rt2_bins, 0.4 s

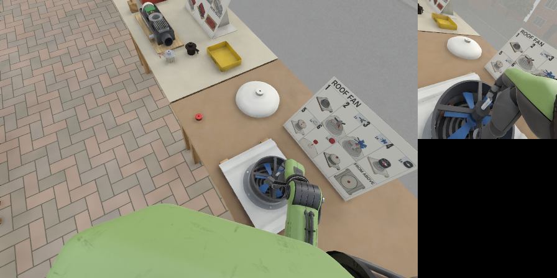R 388 -171 156, 4 15 -99, 97 -26 0, 45, tips 14 2 124, 15 80 125, 6 44 75, -10 40 66. Base. Camera 110 18 868, 44 12 -89, 26 -96 0

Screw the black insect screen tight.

0 128 128 128 128 128 128 167 132 146 131 128 128 128 128 128 127 128 128 128 128 128 128
